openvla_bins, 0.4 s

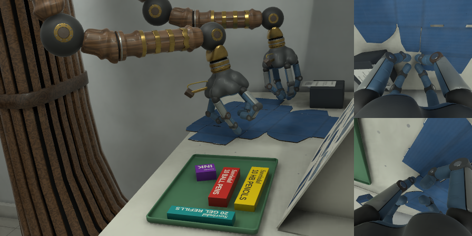R 181 32 1219, 29 94 16, 69 -32 65, 15, tips 0 0 179, 34 0 132, 0 34 132, -35 0 132. L 405 -87 1515, 23 95 20, -96 26 -12, 21, tips 0 20 179, 21 0 179, 0 -21 179, -20 0 179. Base. Camera 1254, -9 -95 -30

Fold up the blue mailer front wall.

121 142 133 127 125 128 19 128 128 128 128 128 128 128 128 128 128 128 128 108 142 137 127 122 125 7 128 122 128 123 128 128 128 133 128 134 128 128 128 128 128
